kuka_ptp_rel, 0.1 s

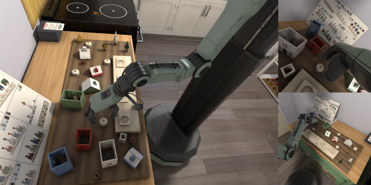R joints -1 10 98 -10 -72 15, 646 -3 64, 0 0 -100, 97 -25 0, 58, tips 20 18 149, 31 94 150, 8 95 150, -13 48 80. Torso joints 755. Base. Camera 765 324 695, -41 -47 -78, -86 49 15

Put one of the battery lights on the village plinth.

PTP_REL {A1 -0.01, A2 -0.12, A3 -0.95, A4 -0.07, A5 1.05, A6 0.21}
GRIP(58.0)
